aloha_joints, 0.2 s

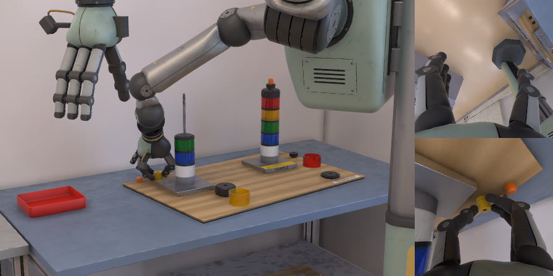R joints 80 17 -121 56 -70 -20 127, 649 -329 37, 18 -51 -84, 98 17 10, 22, tips 0 -19 144, 23 11 144, 0 20 147, -23 85 142. L joints 14 130 -6 127 -72 37 -144, 338 447 405, 0 0 -100, 0 -100 0, 126, tips 0 76 145, 23 -74 147, 0 -74 147, -23 -74 147. Torso joints 796. Base. Camera -246 1357 608, 39 -89 -24, -92 -40 0
[0.248, 2.266, -0.101, 2.224, -1.261, 0.639, -2.510, 1.00, 0.000, 0.076, 0.145, 0.023, -0.074, 0.147, 0.000, -0.074, 0.147, -0.023, -0.074, 0.147, 1.400, 0.299, -2.107, 0.978, -1.230, -0.345, 2.223, 0.17, 0.000, -0.019, 0.144, 0.023, 0.011, 0.144, 0.000, 0.020, 0.147, -0.023, 0.085, 0.142, 0.796, 0.000, 0.000, 0.000]

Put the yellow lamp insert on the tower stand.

[0.248, 2.266, -0.101, 2.225, -1.261, 0.638, -2.510, 1.00, 0.000, 0.076, 0.145, 0.023, -0.074, 0.147, 0.000, -0.074, 0.147, -0.023, -0.074, 0.147, 1.406, 0.302, -2.103, 0.987, -1.238, -0.345, 2.226, 0.06, 0.000, -0.013, 0.142, 0.023, 0.011, 0.144, 0.000, 0.011, 0.144, -0.023, 0.084, 0.143, 0.796, 0.000, 0.000, 0.000]
